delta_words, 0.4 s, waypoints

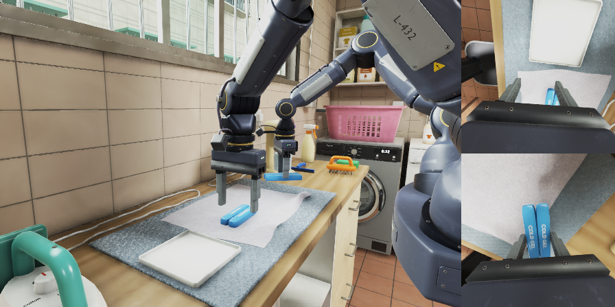R 187 232 957, 1 100 0, -10 0 100, 50. L 17 211 586, 0 100 0, -86 0 51, 70. Base. Camera 305, 0 17 99, 100 -1 0

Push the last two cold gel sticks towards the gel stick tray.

R left 37 near 50 ccw 26 close 6 L right 0 B500500500
